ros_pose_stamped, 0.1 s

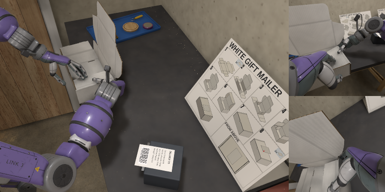R 540 64 884, -11 92 -37, 84 -11 -52, 59, tips 13 -2 125, 15 99 125, 6 44 74, -10 40 66. L 402 133 899, -8 -41 -91, -98 19 -1, 68, tips 21 -35 119, 21 -111 122, 5 -125 121, -12 -117 118. Base. Camera 242 -649 1615, 38 56 -74, 82 -57 0
right_pose: {position: {x: 0.5396, y: 0.0639, z: 0.8839}, orientation: {x: -0.709, y: -0.429, z: -0.231, w: 0.509}}
right_gripper: {position: 0.0586}
right_thumb: {thumb_x: 0.0130, thumb_y: -0.0022, thumb_z: 0.1252}
right_index: {index_x: 0.0149, index_y: 0.0990, index_z: 0.1252}
right_middle: {middle_x: 0.0061, middle_y: 0.0438, middle_z: 0.0741}
right_ring: {ring_x: -0.0101, ring_y: 0.0405, ring_z: 0.0660}
left_pose: {position: {x: 0.4016, y: 0.1331, z: 0.8987}, orientation: {x: 0.620, y: -0.754, z: 0.139, w: 0.165}}
left_gripper: {position: 0.0678}
left_thumb: {thumb_x: 0.0214, thumb_y: -0.0351, thumb_z: 0.1191}
left_index: {index_x: 0.0208, index_y: -0.1111, index_z: 0.1220}
left_middle: {middle_x: 0.0054, middle_y: -0.1247, middle_z: 0.1207}
left_ring: {ring_x: -0.0115, ring_y: -0.1173, ring_z: 0.1178}
base: {forward: 0.0000, left: 0.0000, turn_left: 0.000}

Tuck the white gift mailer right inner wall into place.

right_pose: {position: {x: 0.5426, y: 0.0558, z: 0.8852}, orientation: {x: -0.676, y: -0.473, z: -0.171, w: 0.539}}
right_gripper: {position: 0.0554}
right_thumb: {thumb_x: 0.0094, thumb_y: 0.0011, thumb_z: 0.1247}
right_index: {index_x: 0.0148, index_y: 0.0986, index_z: 0.1253}
right_middle: {middle_x: 0.0061, middle_y: 0.0439, middle_z: 0.0748}
right_ring: {ring_x: -0.0101, ring_y: 0.0405, ring_z: 0.0661}
left_pose: {position: {x: 0.4016, y: 0.1333, z: 0.8976}, orientation: {x: 0.621, y: -0.754, z: 0.137, w: 0.165}}
left_gripper: {position: 0.0677}
left_thumb: {thumb_x: 0.0214, thumb_y: -0.0350, thumb_z: 0.1191}
left_index: {index_x: 0.0208, index_y: -0.1122, index_z: 0.1217}
left_middle: {middle_x: 0.0048, middle_y: -0.1233, middle_z: 0.1216}
left_ring: {ring_x: -0.0115, ring_y: -0.1167, ring_z: 0.1183}
base: {forward: -0.0001, left: 0.0001, turn_left: 0.000}
